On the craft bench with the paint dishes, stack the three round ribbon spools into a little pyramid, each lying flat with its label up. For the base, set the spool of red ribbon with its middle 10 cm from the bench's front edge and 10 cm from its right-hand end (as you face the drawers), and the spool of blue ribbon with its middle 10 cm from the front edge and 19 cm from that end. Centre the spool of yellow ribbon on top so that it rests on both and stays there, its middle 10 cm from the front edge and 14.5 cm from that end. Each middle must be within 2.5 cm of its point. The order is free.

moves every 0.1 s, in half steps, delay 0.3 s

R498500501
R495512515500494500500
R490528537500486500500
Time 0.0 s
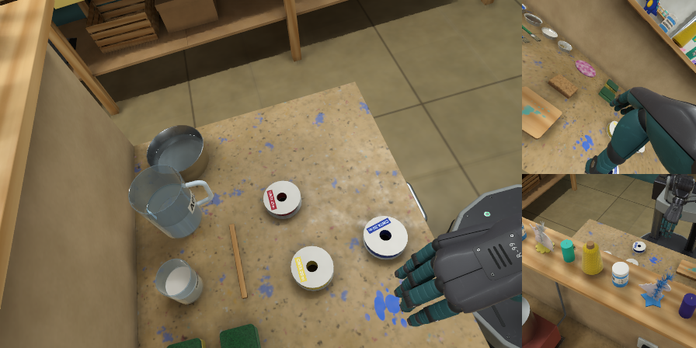C556 R537618277500600500402500479093t515490622i521603619m504605623r487605619l472601598e582581296

R486546561500476500500
R485560581500468500500
R482566592500466500500
R482566594500464500500
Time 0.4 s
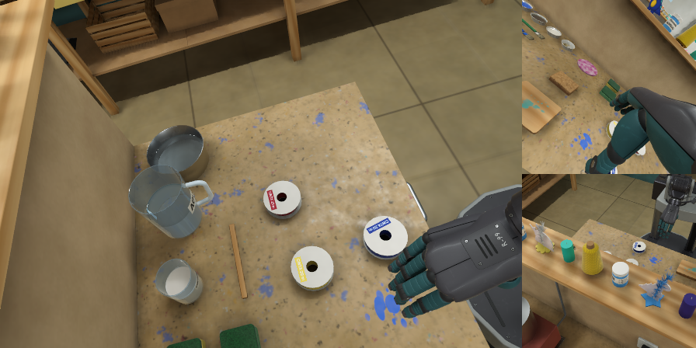C556 R536622281500600500404500472093t515490622i521603619m504605623r487605619l472601598e581584300

R482566592500464500500
R484568591500464500500
R485572581500466500500
R485580569500466500500
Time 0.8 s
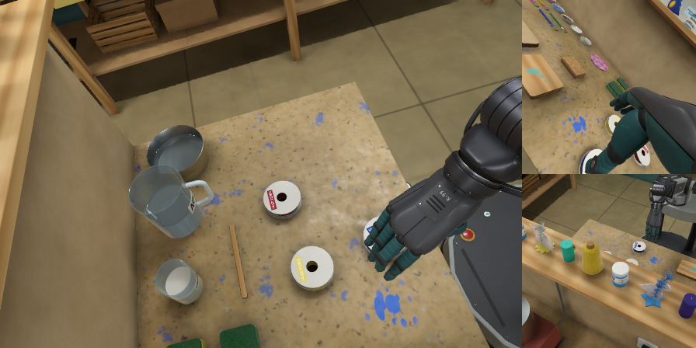C556 R533635298500600500413500451093t515490622i521603619m504605623r487605619l472602598e577596320

R486578549502468499500
R492570529502474499500
R496548512502484499500
R499522503
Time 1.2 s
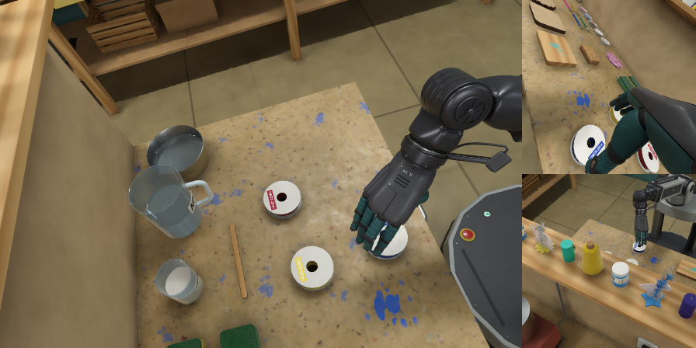C556 R529653317500600499431499427093t515490622i521603619m504605623r487605619l472602598e570609338

hold
hold
hold
R498500501
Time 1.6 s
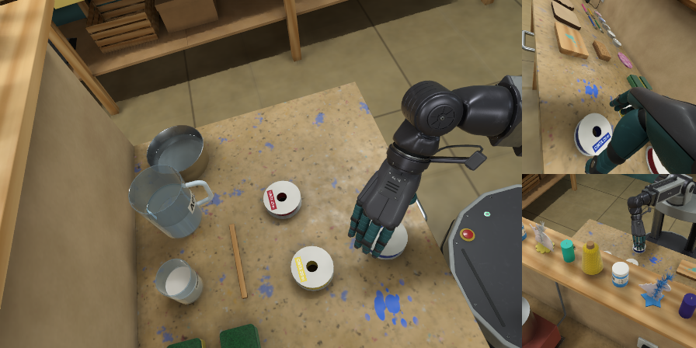C556 R529661319500600500439500421093t515490622i521603619m504605623r487605619l472602598e567617343

hold
R497500502
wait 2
R497504499
R501524497
R503544493
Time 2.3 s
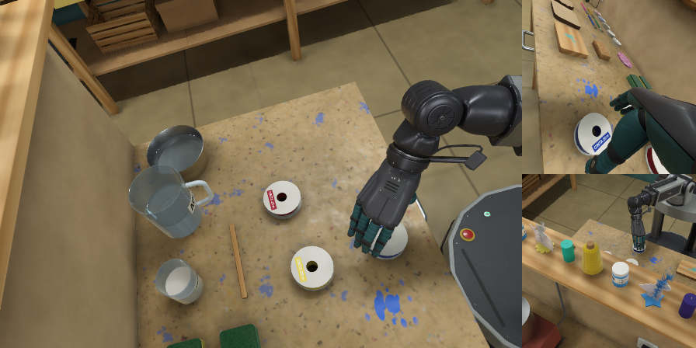C556 R528661319500600500439500421093t515490622i521603619m504605623r487605619l472602598e567616343

R501548494
R498542497
R497526499
hold
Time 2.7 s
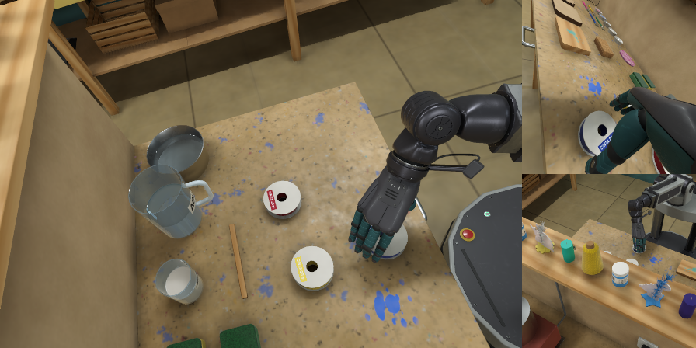C556 R529667318500600500439500421093t515490622i521603619m504605623r487605619l472602598e567620342

hold
hold
Rt500503500i500497501m500497500r500497500l500498501
R498502501t500507500i500494502m500493500r500493500l500495503
R499504498t500510500i500491503m500490500r500490500l500493504
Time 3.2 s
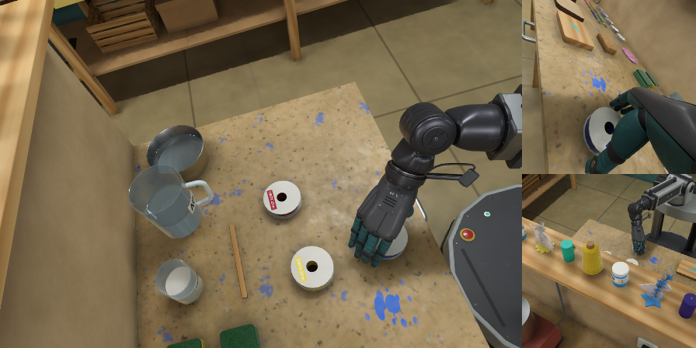C556 R529672318500600500439500421093t515490622i521603619m504605623r487605619l472601598e567625342

R499504498t500511500i500490503m500489500r500489500l500494503
R499504498t500511500i500490502m500489500r500489500l501493503
R500500500t500511500i500489501m500489500r500489500l501492503
R498480501t500504500i500499500m500501500r500497500l500496502
R497456502t501512500i500498500m500501500
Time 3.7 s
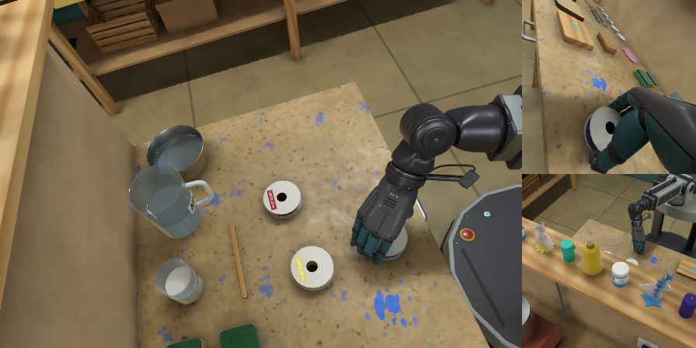C556 R529672318500600500439500421078t515501622i521593622m504593623r488593620l472594602e567626342

R495436515t501520500i499495501m500499500
R496430527i499491502m500495500
R495454522t500520499i499485502m500490500r500498500l500499500
Rr500495500l500497501
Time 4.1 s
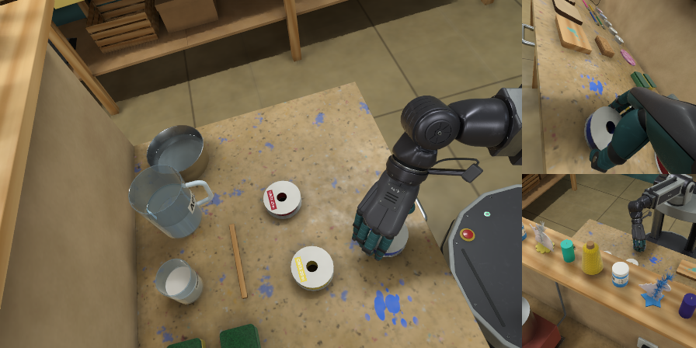C556 R529666318500600500439500421075t515503622i521592622m504593623r488588620l472589604e567622342

Ri500487501r500496500
Rt501522498m501493499
R498500504500502500500
R490500530500512500500
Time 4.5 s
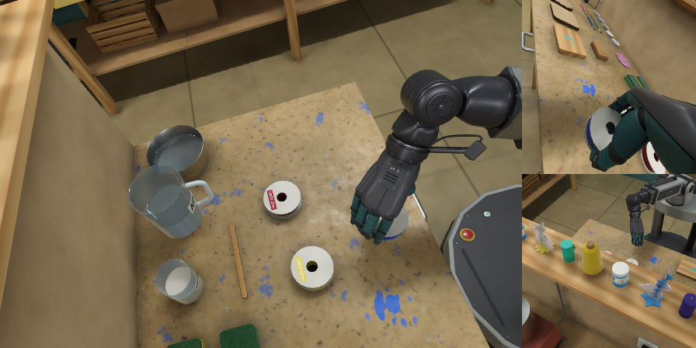C556 R528658321500600500439500421073t515503622i521590623m504591623r487587620l472587605e566614345

R483502558500522500500
R479502582500528500500
R476502593500532500500
R474500597500534500500
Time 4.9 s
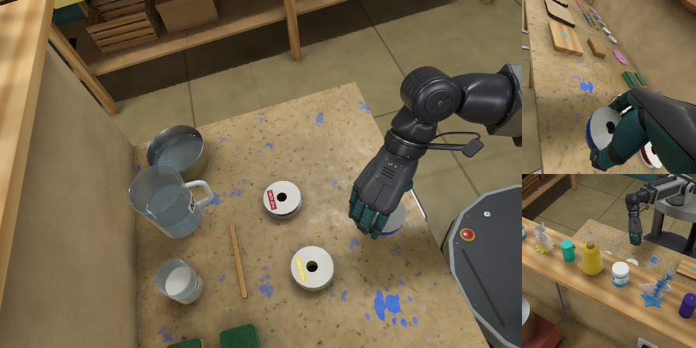C556 R527658326500600500434500425073t515503622i522590622m504592623r487587620l472586605e566614346

R471500596500536500500
R469498593503536501500
R467500590503534501500
R469508589501534502500
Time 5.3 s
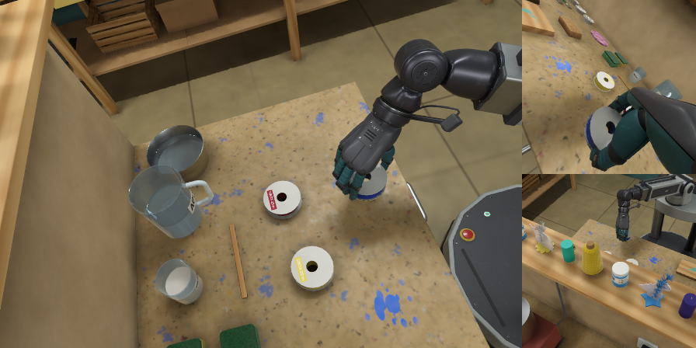C556 R522658345500600499418500442073t515504622i522591622m504592623r487587620l472586605e566614358

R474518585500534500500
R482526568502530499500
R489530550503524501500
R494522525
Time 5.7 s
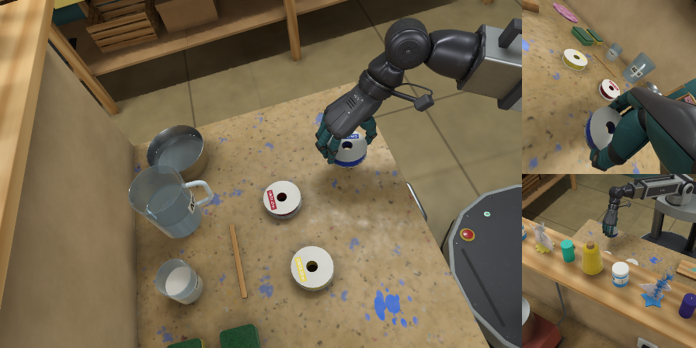C556 R515659365500600499406500465073t515504622i522591622m504592623r487587620l472586605e563615370

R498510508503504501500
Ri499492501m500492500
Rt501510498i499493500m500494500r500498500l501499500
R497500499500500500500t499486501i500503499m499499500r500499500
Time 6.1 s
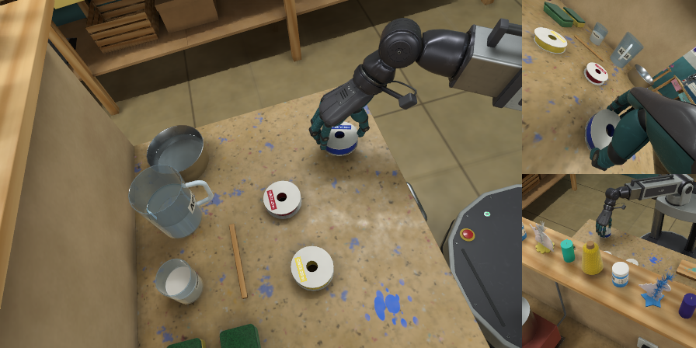C556 R513664373500600500402500478060t515512622i521585623m504589623r487586620l472586605e563619375

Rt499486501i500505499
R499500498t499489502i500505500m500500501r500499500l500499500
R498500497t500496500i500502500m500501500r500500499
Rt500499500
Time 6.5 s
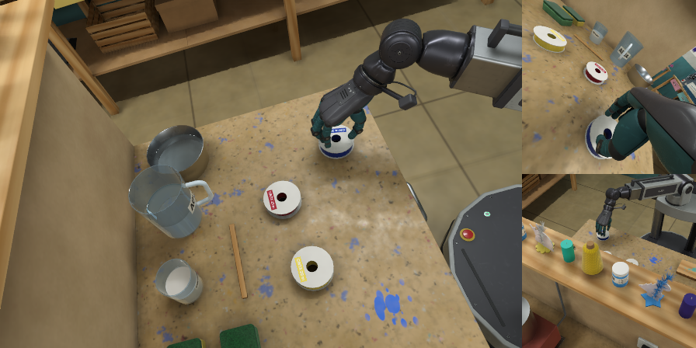C556 R513664374500600500402500479047t516519621i521580623m504582622r487584620l473585605e563619375

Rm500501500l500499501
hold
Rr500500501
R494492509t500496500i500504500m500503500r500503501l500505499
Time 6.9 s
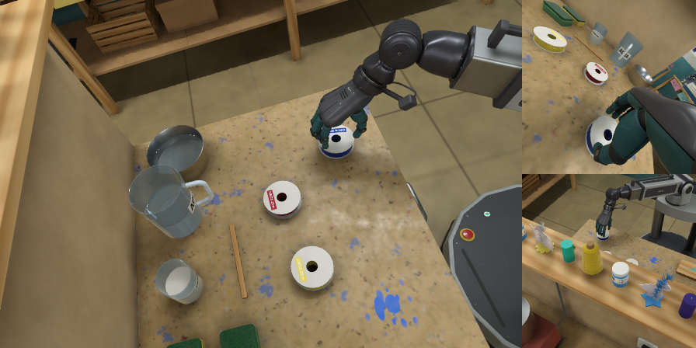C556 R513664373500600500402500479057t515512622i521583623m504584623r487584619l473584605e563619375

R486478523t500493500i500507500m500507500r500507500l500508497
R484476527t500490500i500510499m500510500r500510500l500508497
R491486515t500489500i500510498m500511500r500511500l500508497
Rt500489500i500510498m500511500r500511500l500508497
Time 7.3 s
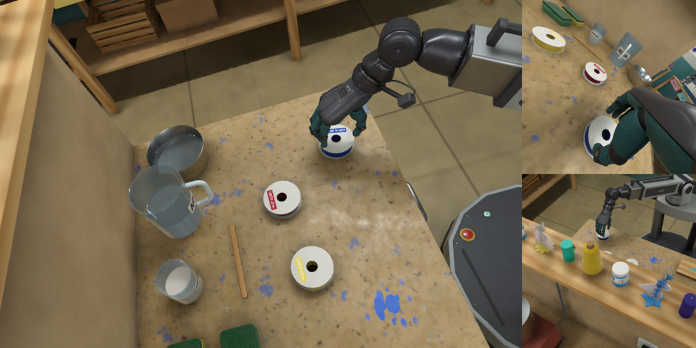C556 R513664374500600500402500479058t515511622i521584623m504584623r487585620l472584606e562618375

Rt500489500i500510497m500511500r500511500l500508496
Rt500492500m500508500r500505500l499507496
hold
Rr500502500
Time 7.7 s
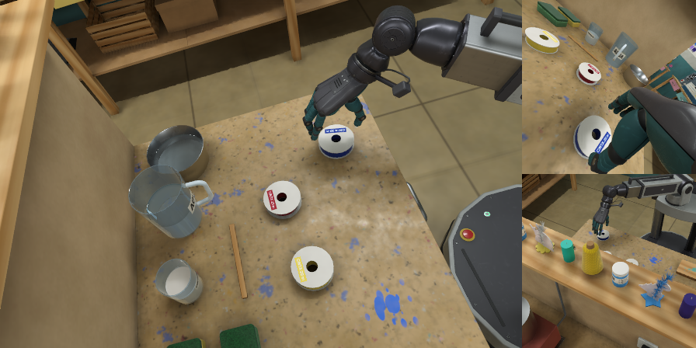C556 R511660377500600500402500479087t515497622i521598621m504599623r487599620l472596601e560615378

hold
hold
hold
hold
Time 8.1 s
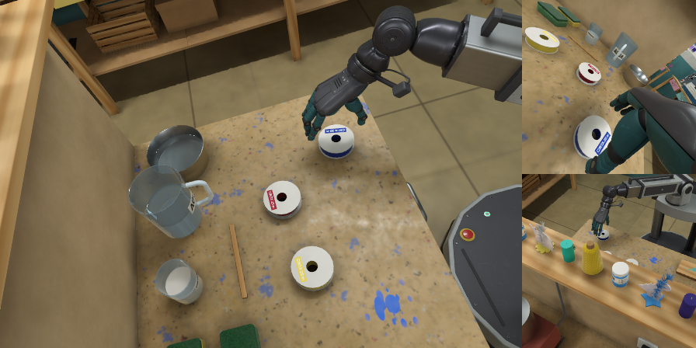C556 R511660377500600500402500479093t515490622i521603619m504605623r487605620l472602598e560615378

R501526497
R502550496
R502554496
R500544500
R498526501
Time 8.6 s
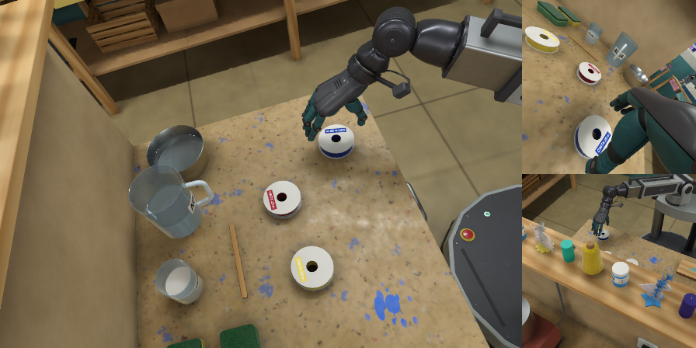C556 R511662377500600500402500479093t515490622i521603619m504605623r487606620l471602598e560617378

hold
hold
hold
hold
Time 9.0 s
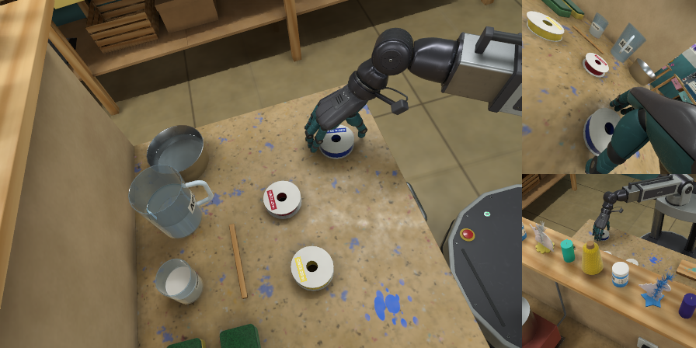C556 R511671377500600500402500479093t515490622i521603619m504605623r487606620l471602598e561625378

R500502500
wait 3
Rt500504500i500497501m500497500r500496500l500498501
R499502498t500507500i500494502m500493500r500493500l500495503
R497504499t500510500i500491503m500490500r500490500l501493504
R497506499t500511500i500490503m500489500r500490499l501493503
Rt500511500i500490502m500489500r500490500l501493503
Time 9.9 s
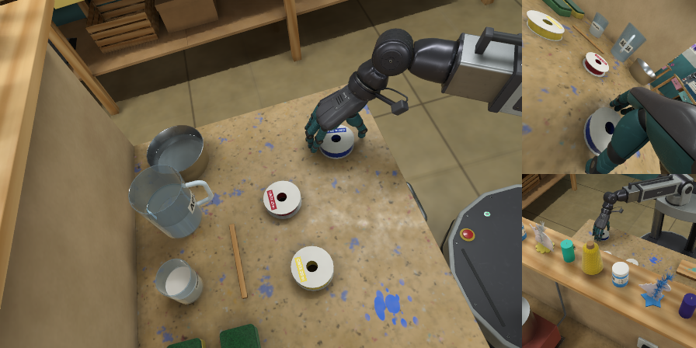C556 R511672377500600500402500479093t515491622i521603619m504604623r487605620l471601598e561625378

R497500499t500511500i500489501m500489500r500490500l500493503
R497478499t500504501i500498501m500502500r500497500l500496502
R498456497t501512501i500497501m500501500
R504458483t501520500i500495501m500499500
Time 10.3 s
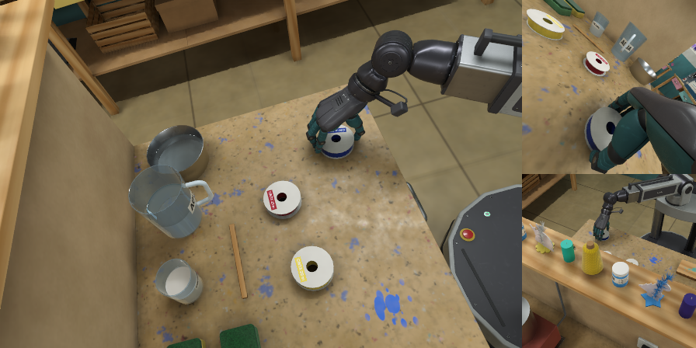C556 R511672377500600500402500479076t515502622i521593622m504592623r487592620l472593603e561625378

R510472470t501519499i500491501m500496500
R508488476t501518499i499488502m500493500r500499500l500499500
R501496490r500498500
hold
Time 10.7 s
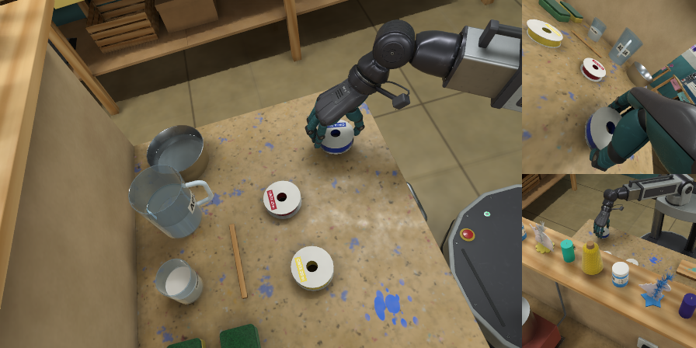C556 R511666375500600500402500479074t515504623i521593622m504593623r487589620l472589604e561620377

hold
R497522502
R496542505t500519498i500490501
R496542505
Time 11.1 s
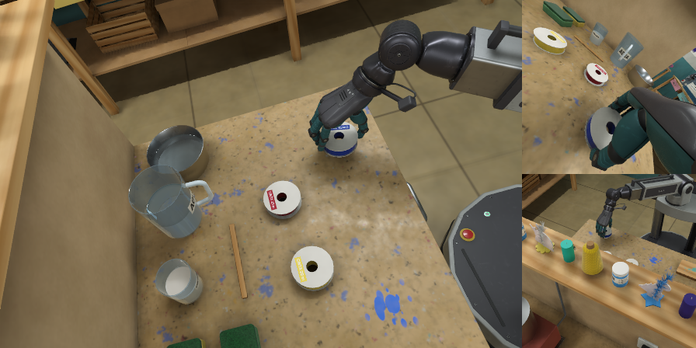C556 R513664372500600500402500479073t515504623i521592622m504592623r487588620l472588604e562619374

R498532501
R499516498
R499506498
hold
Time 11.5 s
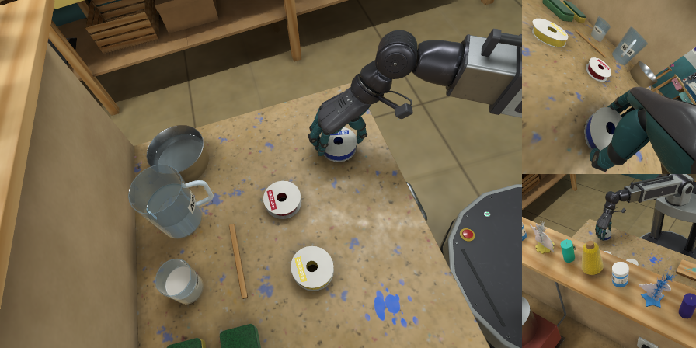C556 R512671373500600500402500479073t515503622i521591622m503591623r487587620l472588604e562624375

hold
R500506500t501510500i500495501m500497500
Rt500499500i500499500m500499500
Ri500501500m500501500r500501500
R497504499t500499500l500501500
R499502498t500499500m500501500r500502500l500502499
R499496498t500499500i500501500m500501500r500502500
R499476498t500495500i500504499m500505500r500506500l500504498
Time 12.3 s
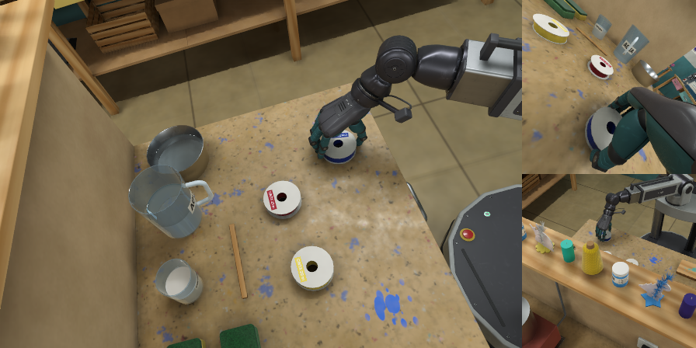C556 R512673373500600500402500479075t514503622i521593622m503592623r487587619l472588604e562626375

R496454498t500491500i500508498m500508500r500510500l500509497
R484438489t501490500i500509498m500510500r500514500l500510496
R468434475r501508501l500508496
R445456454
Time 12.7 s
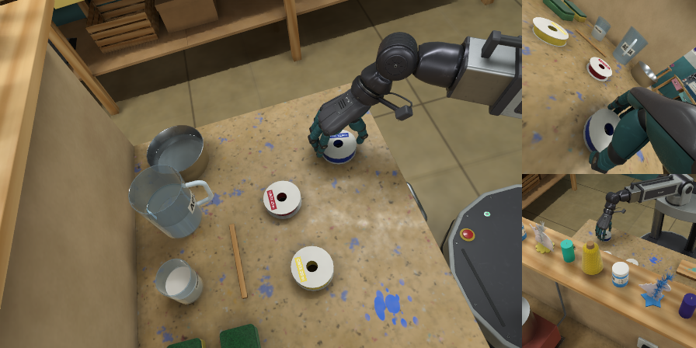C556 R512669373500600500402500479082t514499622i521596621m503596623r487592620l472591603e562624374

R429484436r500503499
R420498430
R418498431
R418502434r500501500
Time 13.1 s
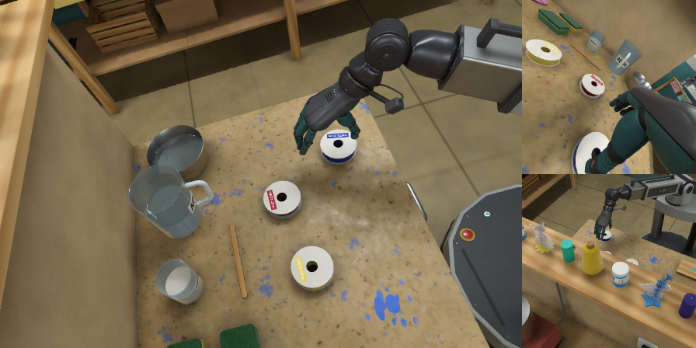C556 R504658365500600500402500479093t515490622i521603619m503604623r488602620l472601599e556614370

R420510437
R433514447
R450514458
R472508475
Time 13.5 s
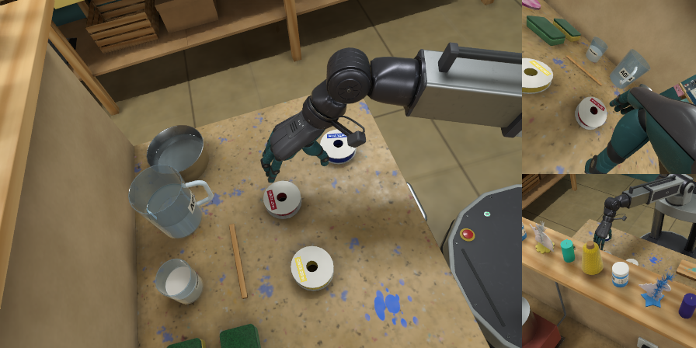C556 R487658351501600500402501479093t515490622i521603619m503604623r487606619l472601599e539613358

hold
hold
hold
R504528500
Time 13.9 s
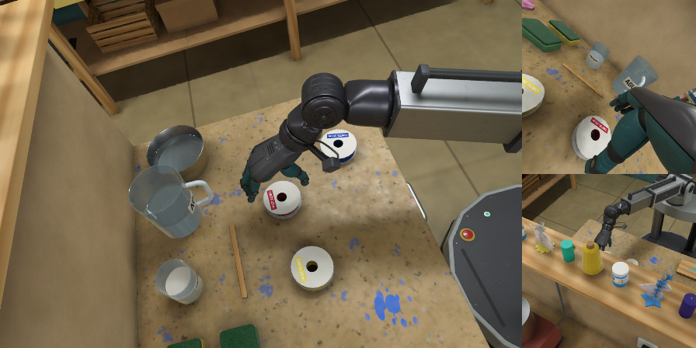C556 R478660343500600500402500479093t515490622i521603619m503604623r487606619l472601599e529615351

R508552497
R507556496
R503544498
R502526499
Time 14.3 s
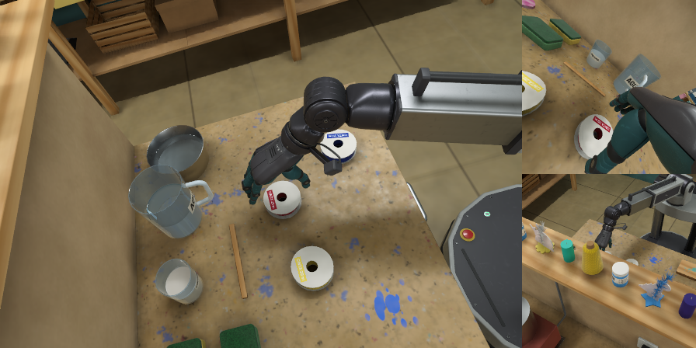C556 R479664343500600500402500479093t515490622i521603619m503604623r487606619l472601599e529617351

hold
hold
R498500501
Rt500502500i500498501m501499500r500498500l500499501
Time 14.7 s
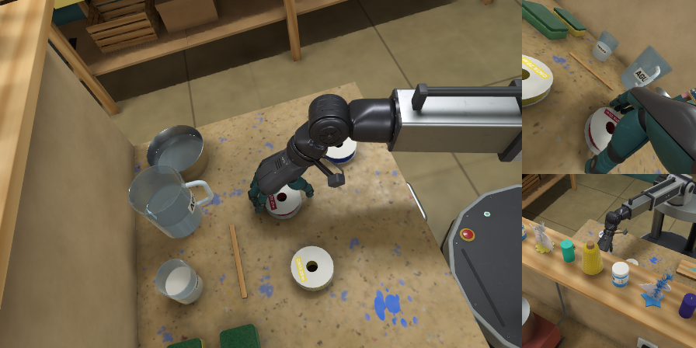C556 R480672342500600500402500479093t515490622i521603619m503604623r487606619l472601599e531625350

R500502500t500505500i500495502m501496500r500495500l500497502
Rt500508499i500493502m500492499r500492500l500494503
R502502499t500510500i500491503m500490500r500490500l500493504
Rt500511500i500490502m500489500r500489500l500492504
R500504500t500511500i500491502m500489500r500489500l500493503
R500500500m500490500r500490500l500492503
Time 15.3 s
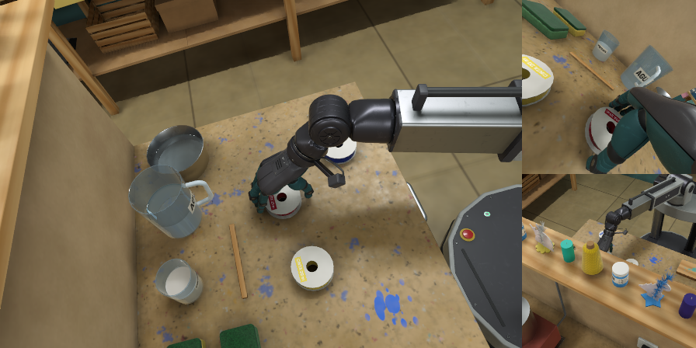C556 R480672342500600500402500479090t515495622i521599621m504600623r488601620l472598600e531625350

R498480501t500505501i499500500m500501500r500499500l500499500
R499458503t500513501i499497501m501500500
R507440515t500520500i499494501m500498500
R512436523t500518499m500496500r500498500
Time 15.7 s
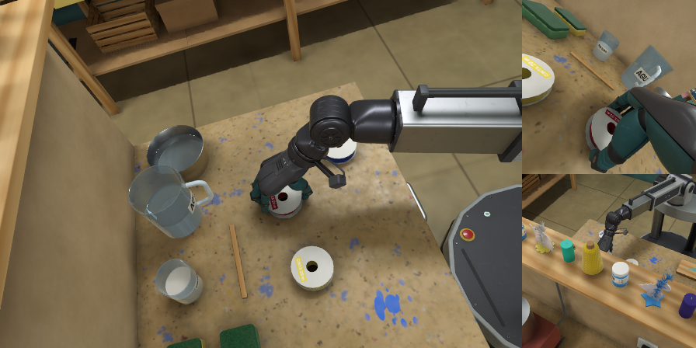C556 R480672342500600500402500479075t515502622i521591622m504592623r488589620l472590604e531625350

R509456518t501519498i500489501m500492499r500498500l500498501
hold
hold
Ri500491501m500493500
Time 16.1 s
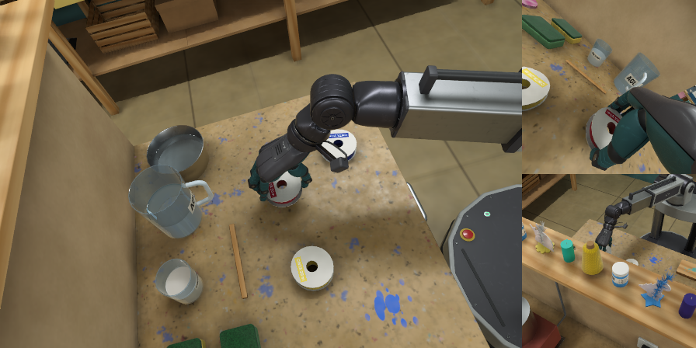C556 R482661345500600500402500479074t515504623i521592622m504593623r487589620l472589604e532615352

R502500506
R515498531
R531496556
R541496576
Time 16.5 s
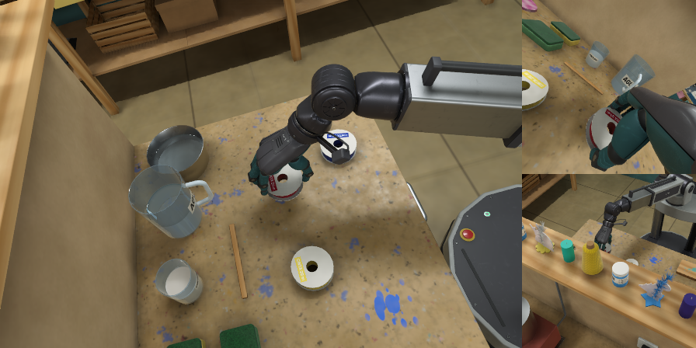C556 R482659346500600500402500479073t516504622i521591622m504592623r487588620l472587605e533614353

R546498584
R547496586
R547496581t499519499m501492500r500498500
R547496581
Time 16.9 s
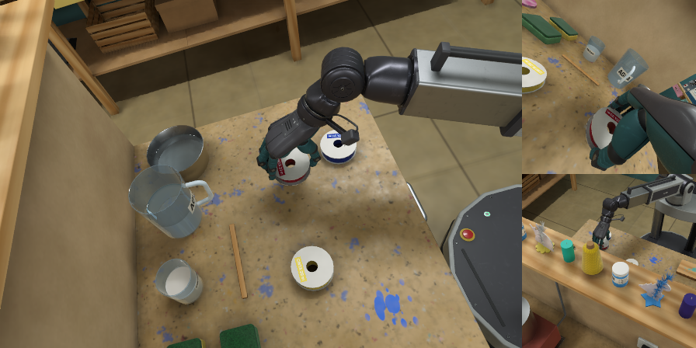C556 R488658356500600500402500479073t516504622i522591622m504592623r487588620l472587605e538613362

R546498584
R546506587
R543516582
R535528566
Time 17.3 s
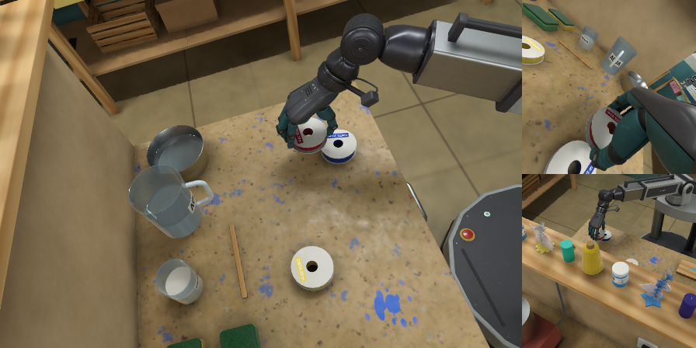C556 R497658372499600500402499479073t516504622i522591622m504592623r487588620l472587605e548613377

R523534544
R511524521
hold
hold
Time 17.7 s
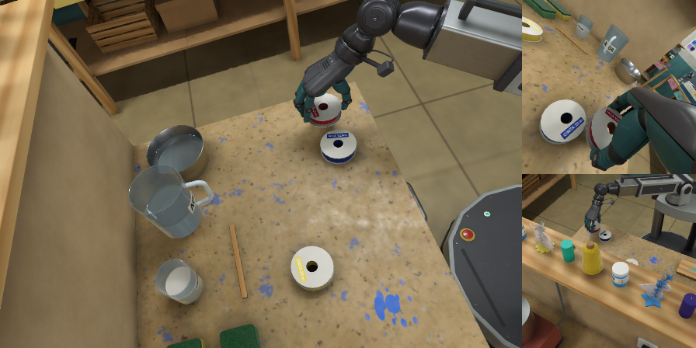C556 R507661391499600500402499479073t515504622i522591622m504592623r487588620l472587605e556616391

R499500498
R500504500
R497524499
R496542500
R497544499
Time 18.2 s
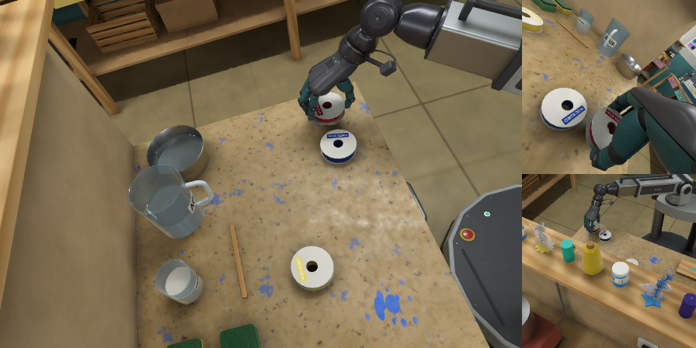C556 R509664394500600500402500479073t515504622i522591622m504592623r487588620l472587605e557618393

R497532499
hold
R499504498
hold
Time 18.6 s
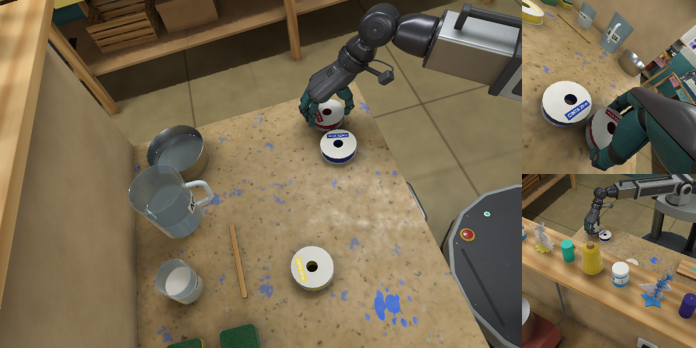C556 R508670394500600500402500479073t515504622i522591622m504592623r487588620l472587605e557624393

hold
R497506499t500510500i499496501m500496500r500499500
R498506501t501500500i501500500m500499500r500499500
Rt500499500i500501500m500501500r500501500l500501500
Rm500501500
R500502500t500499500m500501500r500502500l500502499
R500496500i500501500m500501500r500502500
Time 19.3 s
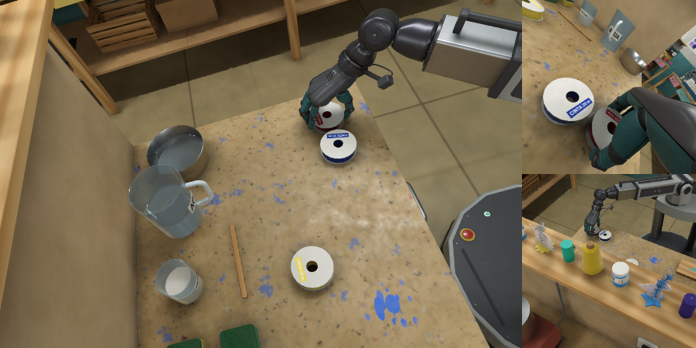C556 R508673394500600500402500479075t515503622i522593622m504593623r487588620l472587605e557625393

R500476500t500495500i500504499m500505500r500506500l500505498
R498454497t500492499i500509497m500508500r500507500l500508497
R494436480t500490499i499509497m500510500r500512500l500510495
R488428458t500492500i499507498
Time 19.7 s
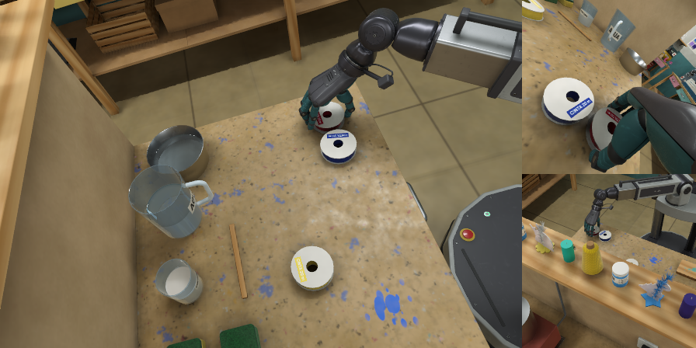C556 R508672394500600500402500479078t515501622i522594622m504594623r487590620l472589604e557625393

R482452431l500506497
R480482409i500501500
R480496397r500502500
R483498395
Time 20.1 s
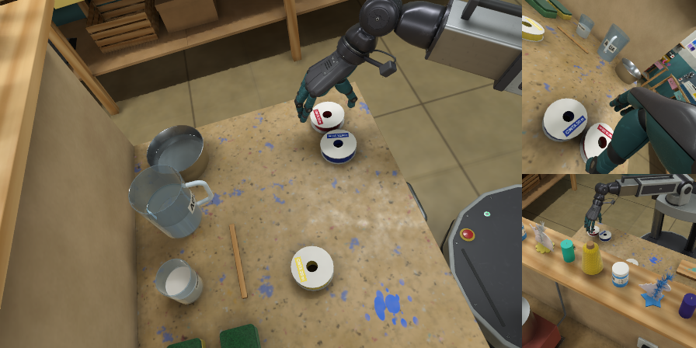C556 R507658388500600500402500479093t515491622i521604619m504604623r487603620l472599600e556615389

R483498395
R480498394
R477502396
R477504396
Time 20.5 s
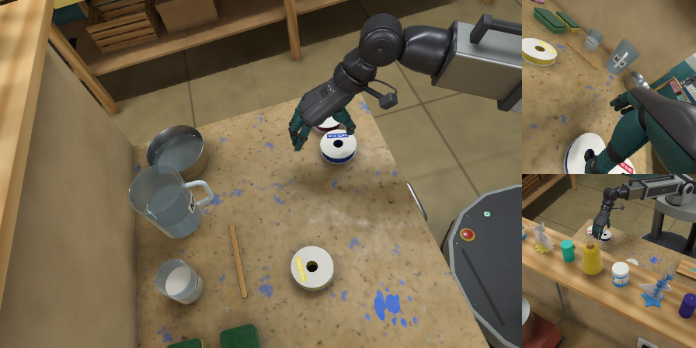C556 R503657366500600501402500479093t515490622i521604619m504605623r487605620l472602598e553613372

R476504395
R477504394
R477502394
R478502395
